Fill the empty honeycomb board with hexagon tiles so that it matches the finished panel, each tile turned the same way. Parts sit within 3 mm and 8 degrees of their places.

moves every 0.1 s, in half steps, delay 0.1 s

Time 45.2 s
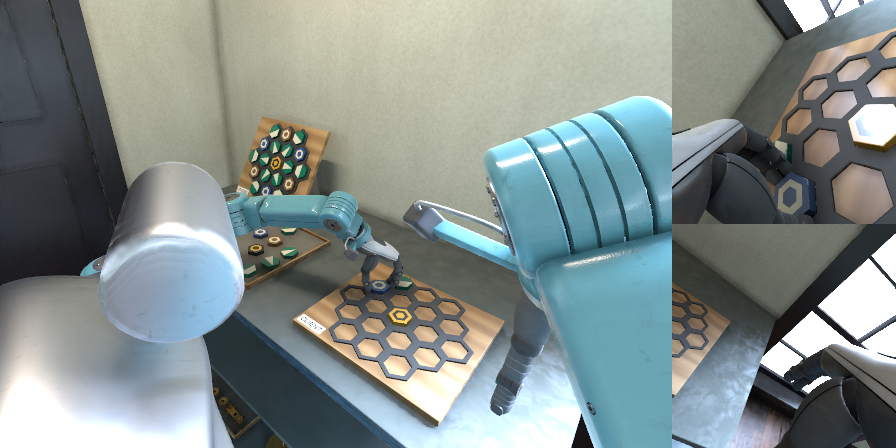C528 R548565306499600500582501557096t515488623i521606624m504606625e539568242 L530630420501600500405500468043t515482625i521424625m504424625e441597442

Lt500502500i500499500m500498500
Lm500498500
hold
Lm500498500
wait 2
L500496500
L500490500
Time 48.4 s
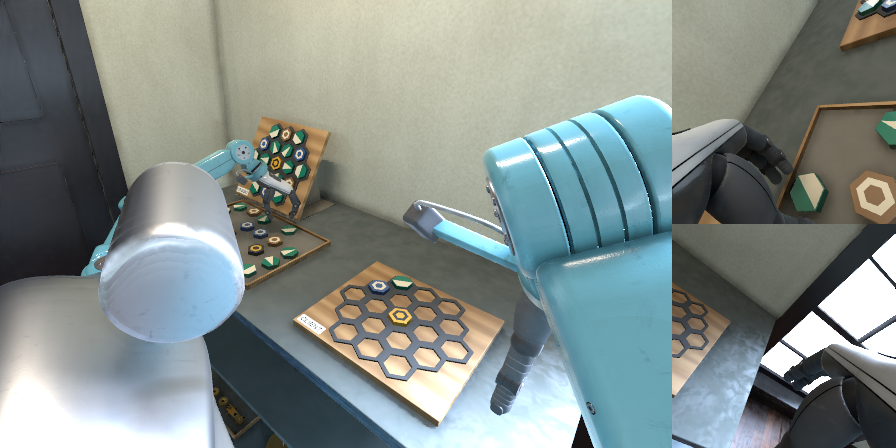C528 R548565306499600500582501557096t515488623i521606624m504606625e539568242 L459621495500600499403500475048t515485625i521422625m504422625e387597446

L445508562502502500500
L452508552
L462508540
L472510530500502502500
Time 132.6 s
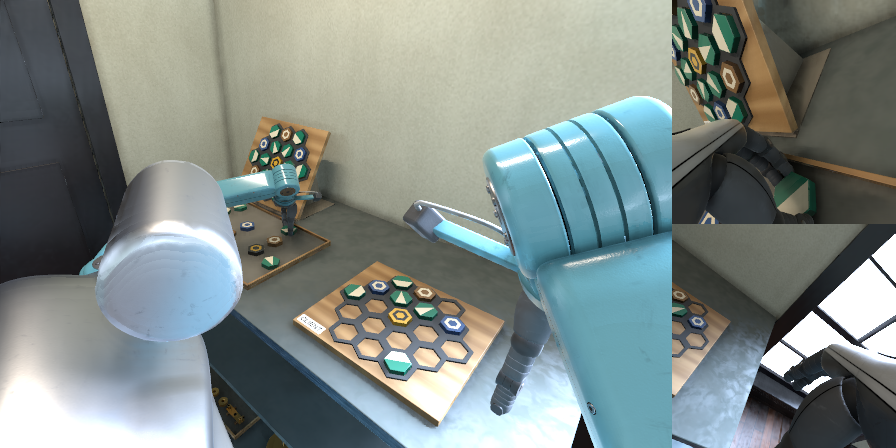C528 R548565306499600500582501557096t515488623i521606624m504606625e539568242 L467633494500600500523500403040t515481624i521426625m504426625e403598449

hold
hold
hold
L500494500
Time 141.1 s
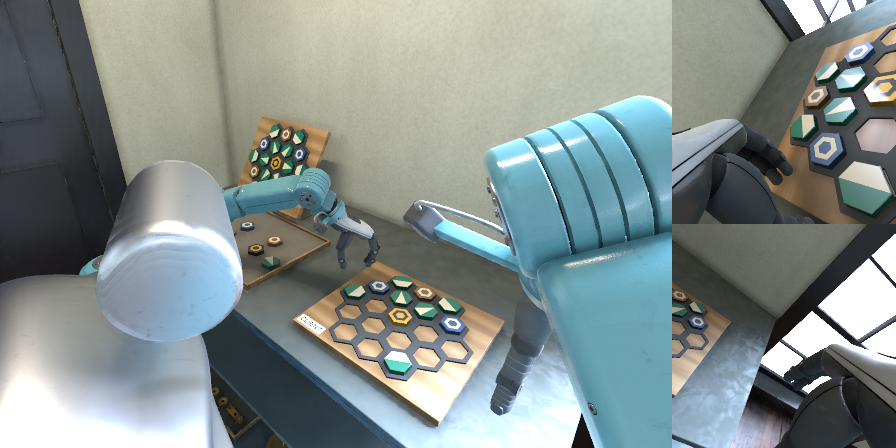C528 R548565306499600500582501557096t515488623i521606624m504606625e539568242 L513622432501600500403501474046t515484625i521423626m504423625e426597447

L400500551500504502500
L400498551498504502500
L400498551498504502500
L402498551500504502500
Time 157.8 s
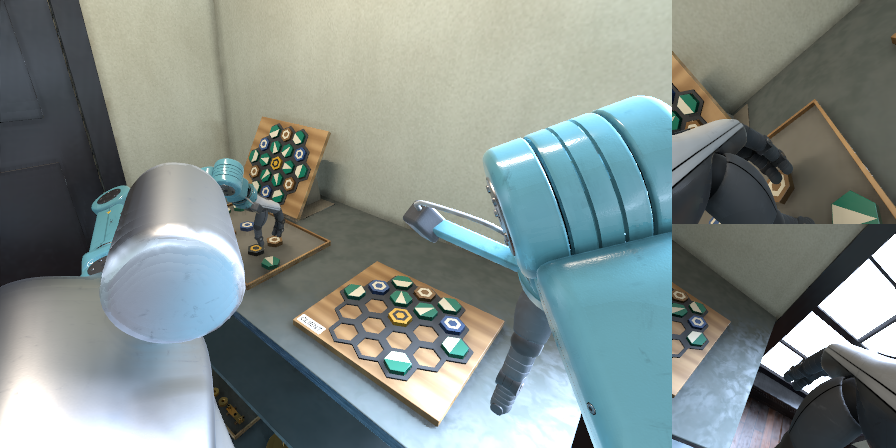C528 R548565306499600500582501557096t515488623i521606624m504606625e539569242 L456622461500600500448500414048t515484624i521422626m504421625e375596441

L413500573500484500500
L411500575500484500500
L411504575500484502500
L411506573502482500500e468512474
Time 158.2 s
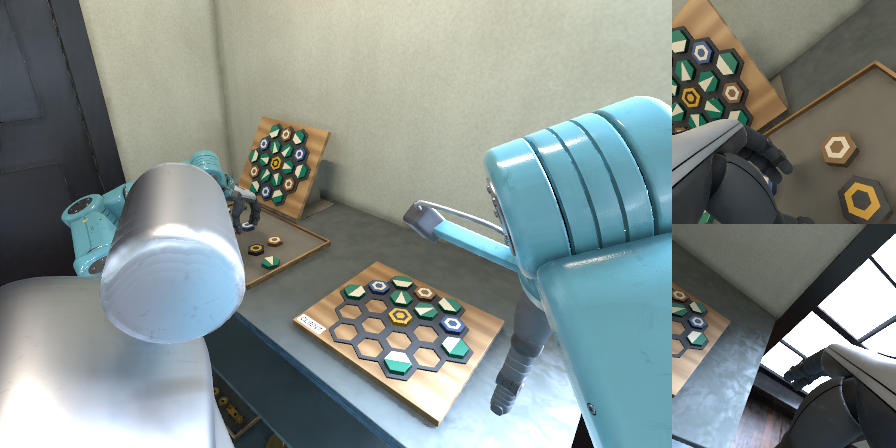C528 R548565306499600500582501557096t515488623i521606624m504606625e539569242 L437622477501600500459500409048t515484624i521422626m504421625e362598433

L411506571502482500500
L411504569502484500500
L409504569500484502500
L411500567500482500500
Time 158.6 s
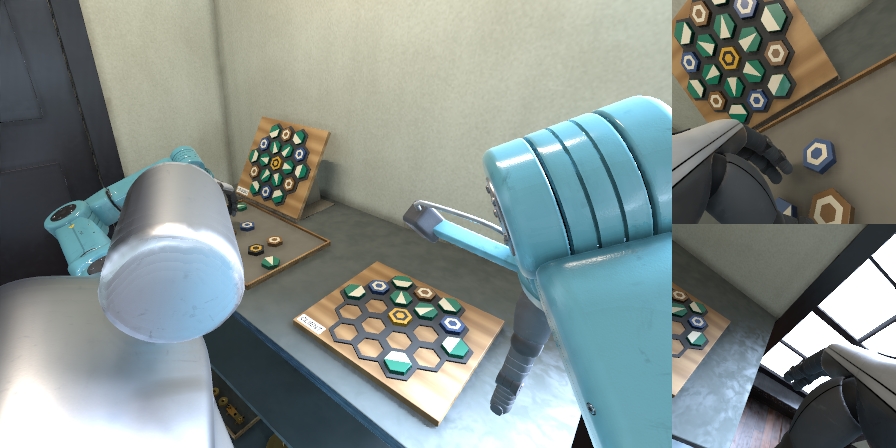C528 R548565306499600500582501557096t515488623i521606624m504606625e539569242 L418623492501600500471500404048t515484624i521422626m504421625e356600427

L421502561502484500500e496506496
L436504553502488502500
L450506542500490502500
L462508532500492500500
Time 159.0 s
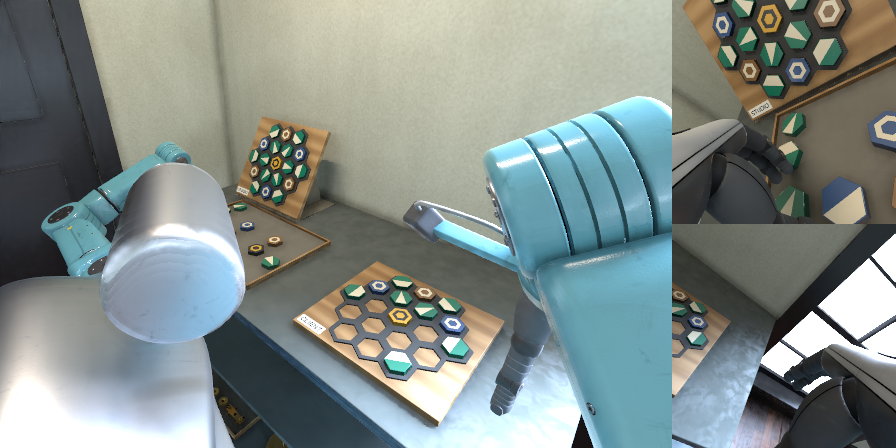C528 R548565306499600500582501557096t515488623i521606624m504606625e539569242 L403623503500600500480500402048t515484624i521422626m504421625e355601426

L476510522502494500500
L488514512
L496516504
L500518500
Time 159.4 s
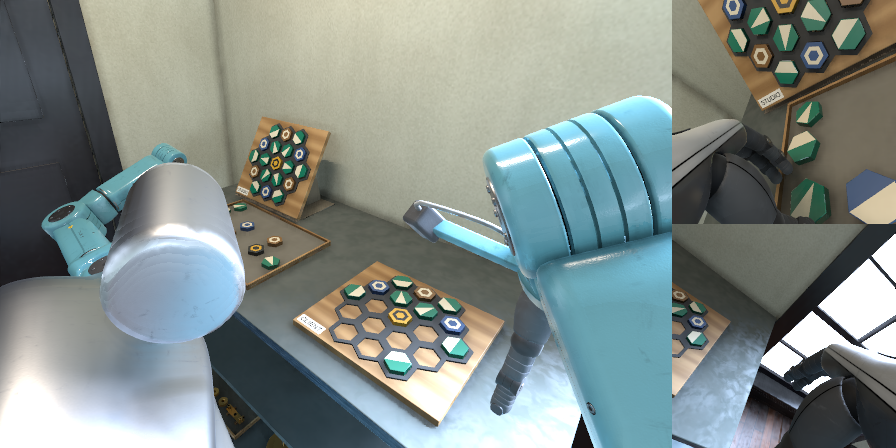C528 R548565306499600500582501557096t515488623i521606624m504606625e539569242 L397626508500600500484500401048t515484624i521422626m504421625e355600426

L500516500
L500512500
L500506500
hold
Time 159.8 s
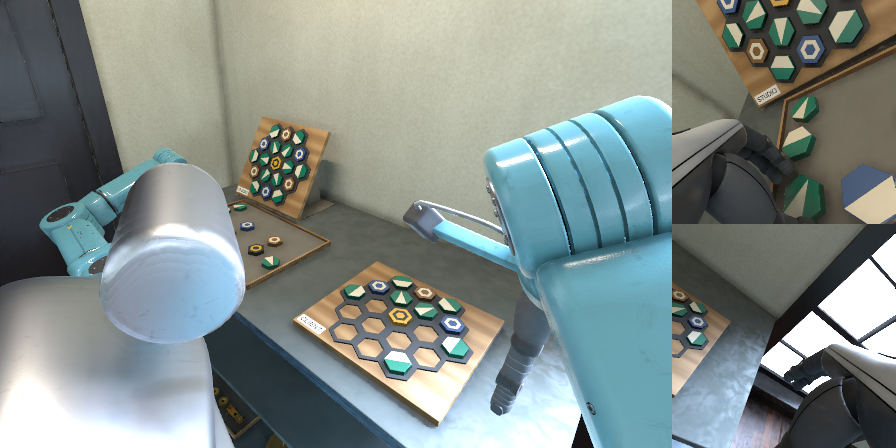C528 R548565306499600500582501557096t515488623i521606624m504606625e539569242 L397629508500600500484500401048t515484624i521422626m504421625e355601426

hold
L502502502t500502500i500498500m500499500
L502504502
L502506502m500499500
L502508502
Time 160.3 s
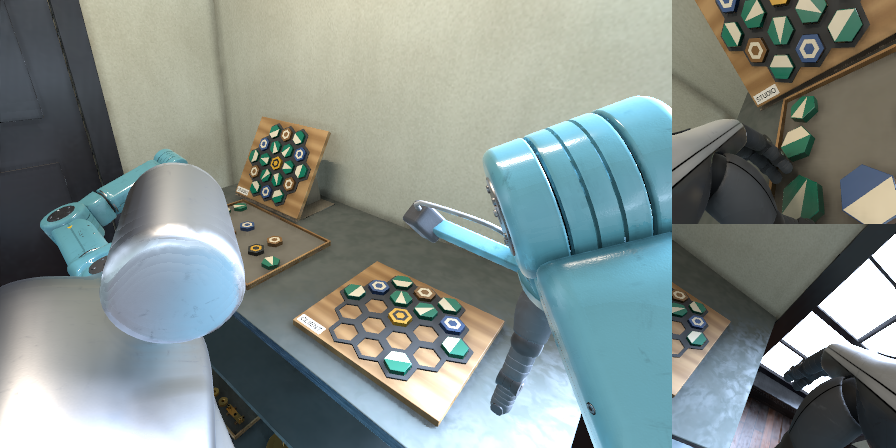C528 R548565306499600500582501557096t515488623i521606624m504606625e539569242 L397630509500600500484500401050t515486624i521420626m504421625e355601426

L502510500
L500512498
L498510500
L500508502
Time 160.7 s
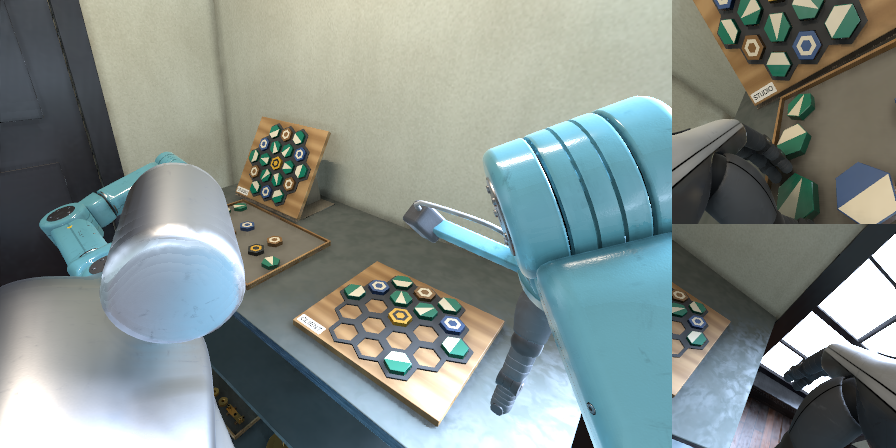C528 R548565306499600500582501557096t515488623i521606624m504606625e539569242 L397632509500600500484500401051t515486624i521420626m504420625e354601425

L500506500
L500506500
hold
hold
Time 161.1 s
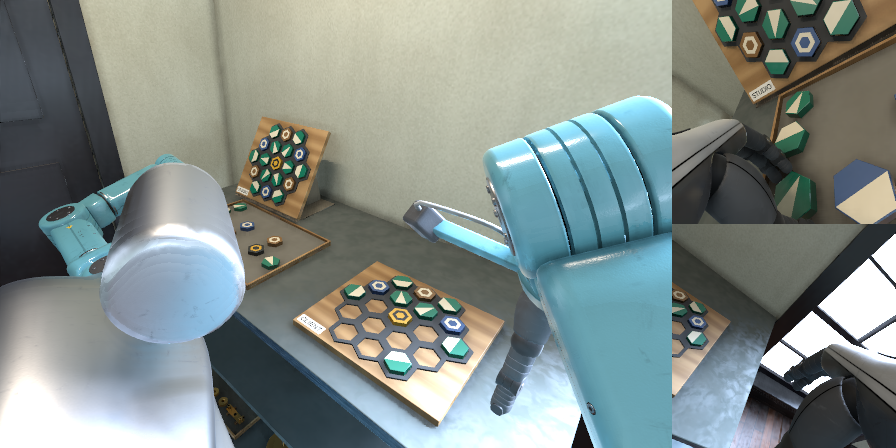C528 R548565306499600500582501557096t515488623i521606624m504606625e539569242 L397633509500600500484500401051t515486624i521420626m504420625e354601425

hold
Lt500495500i500505500m500505500
hold
Lt500495500i500505500m500505500
Lt500496500i500506500m500505500
Lt500501500m500501500
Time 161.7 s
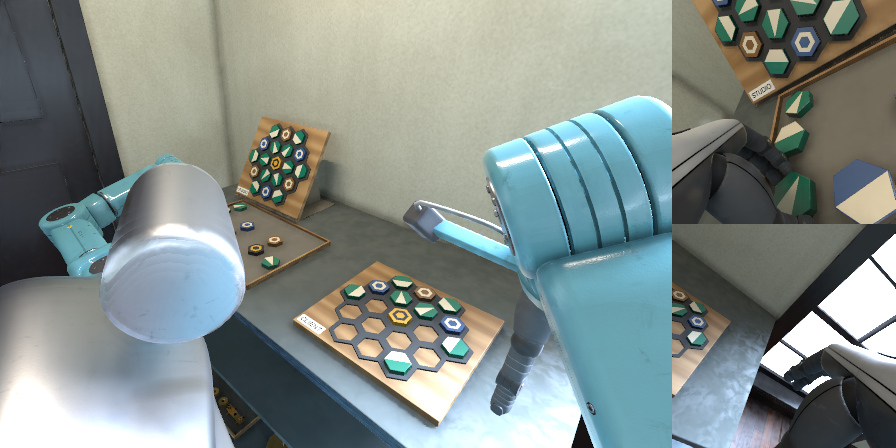C528 R548565306499600500582501557096t515488623i521606624m504606625e539569242 L397633509500600500484500401042t515482624i521425626m504425625e354601425

Lt500497500i500502500
Lt500491499i499503499m500501499
Lt501485498i499506499m500504499
Li499507499
Lt501486498i500510498m500506499
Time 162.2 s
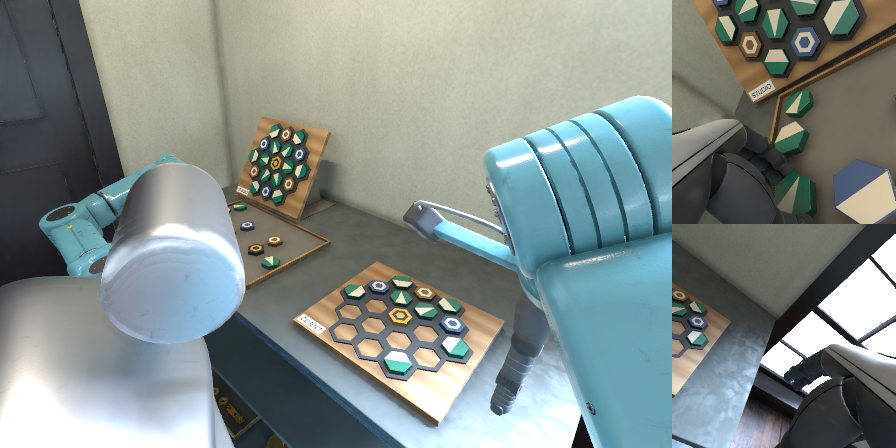C528 R548565306499600500582501557096t515488623i521606624m504606625e539569242 L397633509500600500484500401040t515481624i521426626m504426625e354601425

hold
hold
L500494500t501486497
L500488500
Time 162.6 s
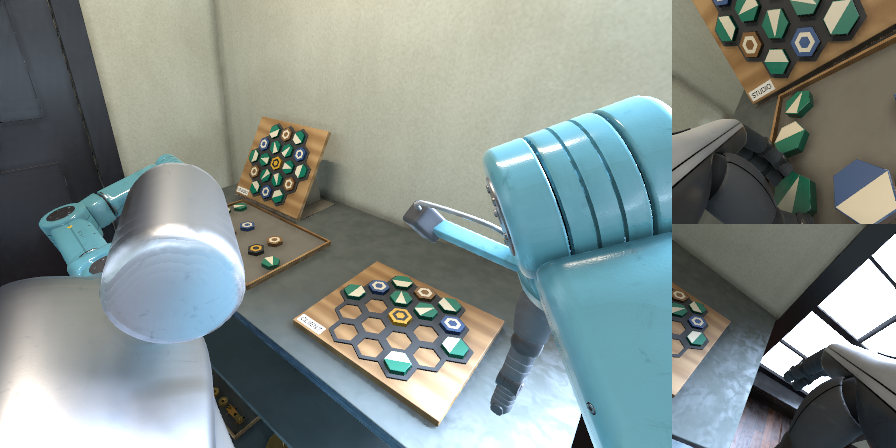C528 R548565306499600500582501557096t515488623i521606624m504606625e539569242 L397633509500600500484500401039t515481625i521427625m504426625e354601425

L500476498
L500468496
L506470492
L516476488500502500500
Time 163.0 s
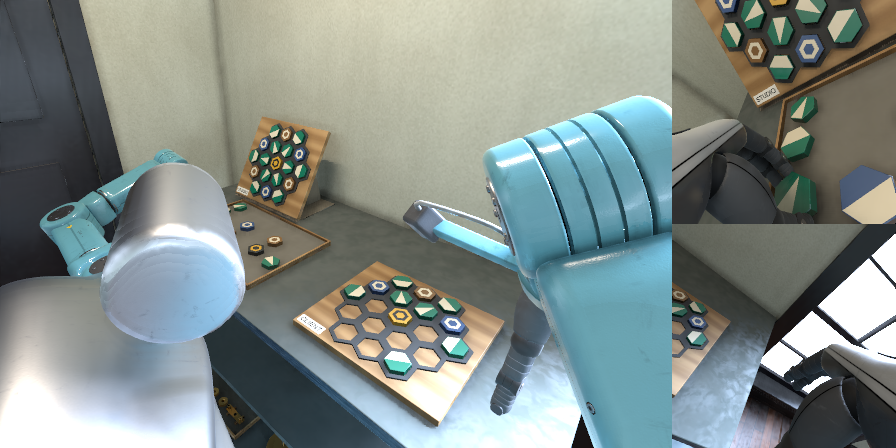C528 R548565306499600500582501557096t515488623i521606624m504606625e539569242 L397630509500600500484500401039t515481624i521427625m504427625e355600426

L528484478500506500500e504506504
Re498496496 L540488468500508500500
L552488458500510500500e502502502
Re498498496 L562488449500514500500
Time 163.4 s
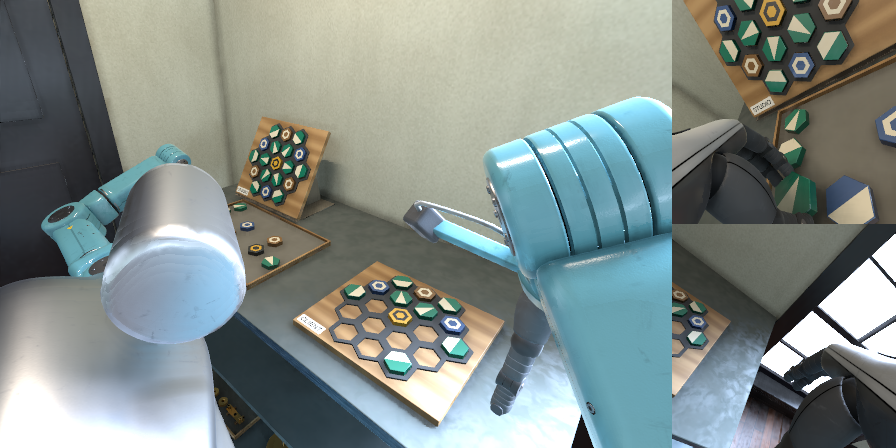C528 R549565306499600499582501557096t515488623i521606624m504606625e539569242 L403625504500600501481501402039t515481624i521427625m504427625e355600426

L577492441498516500500e508504508
L585490433498518500500
L587494429500518500500
L587494429500518500500
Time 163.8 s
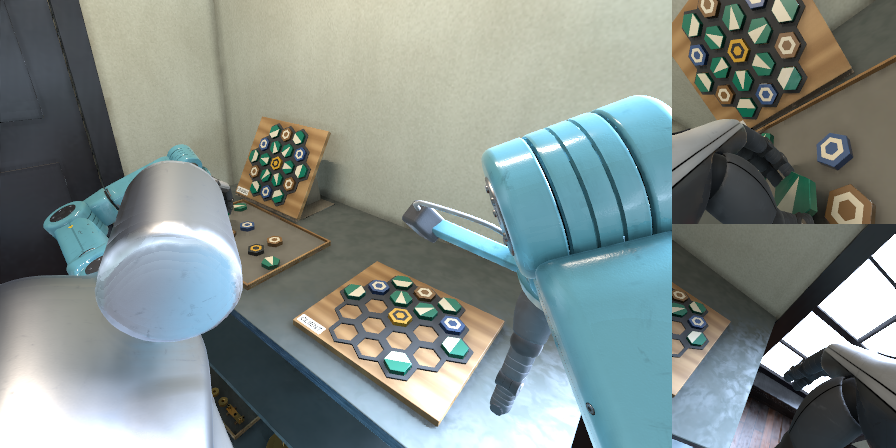C528 R548565306499600500582501557096t515488623i521606624m504606625e539568242 L416623493500600500472500404039t515481624i521427625m504427625e356600427

L585492429498518500500
L585494431498518500500
L587496431498518498500
L587498431498518498500
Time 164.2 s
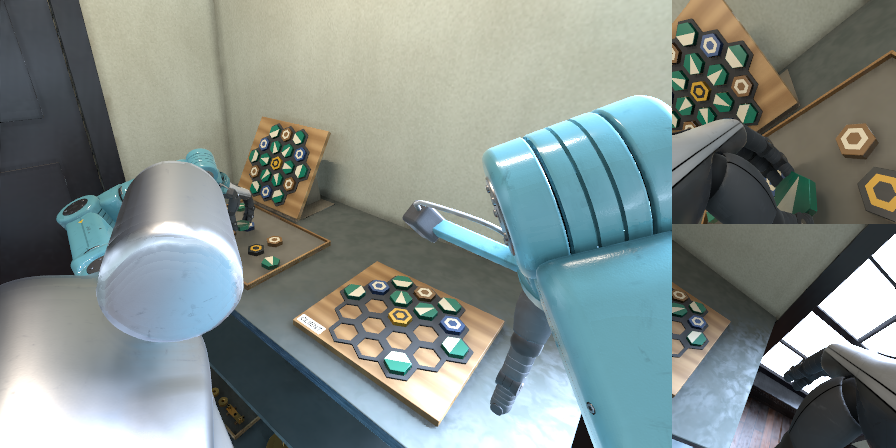C528 R548565306499600500582501557096t515488623i521606624m504606625e539568242 L437621476500600501457500409039t515481624i521427625m504427625e362598432

L587500431500518500500
L589500429500518500500
L589498427498518500500
L587498427498518500500e572480533
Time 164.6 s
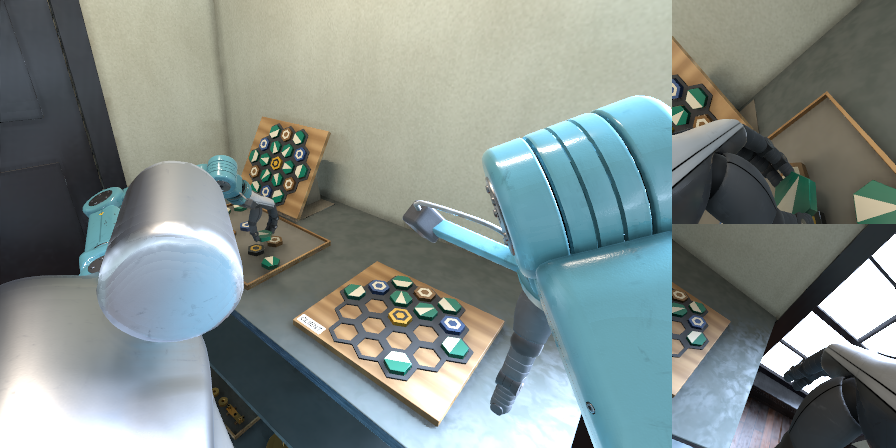C528 R548565306499600499582501557096t515488623i521606624m504606625e539568242 L456621461500600501446501416039t515481624i521427625m504427625e373596440

L587498429500520498500
L587498431500520498500e584478525
L587502431500518500500
L587498431500518500500
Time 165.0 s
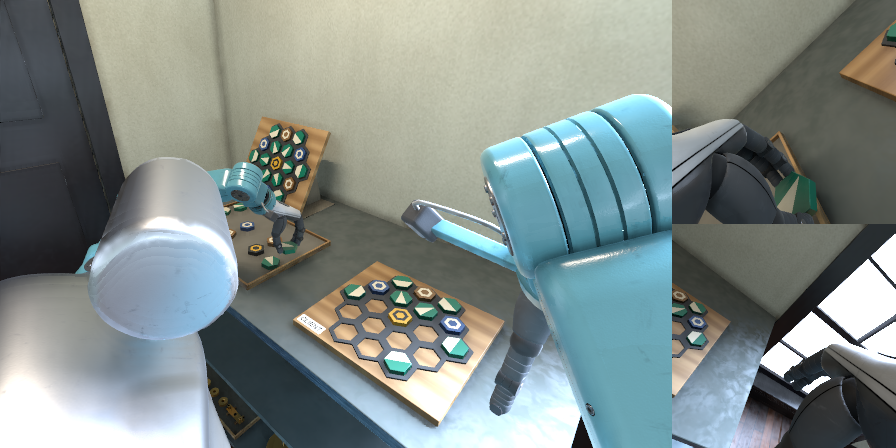C528 R548565306499600500582501557096t515488623i521606624m504606625e538568241 L475621445500600500434500424039t515481624i521427625m504427625e390592446

L583494427500518498500
L581498429500518500500e594480499
L585502431498518500500
L585500431498518498500
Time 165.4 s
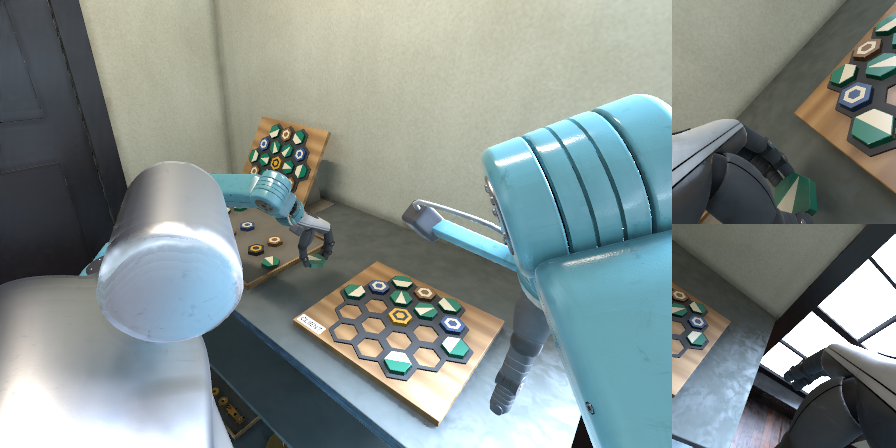C528 R548565306499600499582501557096t515488623i521606624m504606625e538568242 L493620430500600501425500434039t515481624i521427625m504427625e411588448

L587502429500518498500
L589502427500518500500e598486473
L587500427500518500500
L587498429500518498500
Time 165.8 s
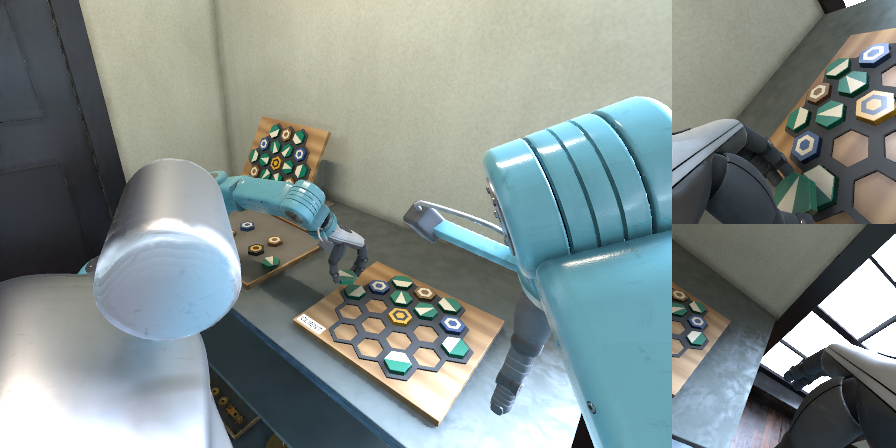C528 R548565306499600499582501557096t515488623i521606624m504606625e539568241 L512621415500600500417500444039t515481624i521427625m504427625e433585444

L587500429500518498500
L583504431500518498500e578496451
L579506435500518498500
L571504443500516498500
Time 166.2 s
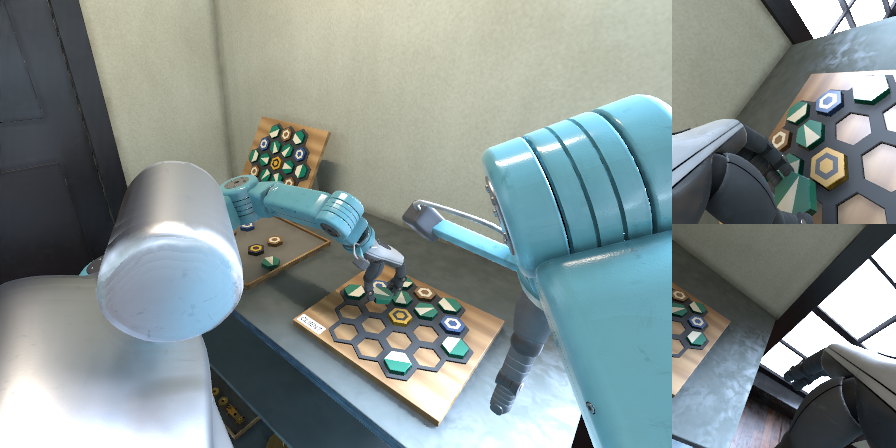C528 R548565306499600500582501557096t515488623i521606624m504606625e539568242 L531621400499600500410499456039t515481624i521427625m504427625e452584434

L562506451500512498500
L552508458500510498500
L540508466500510498500
L530508474500508498500e520500476
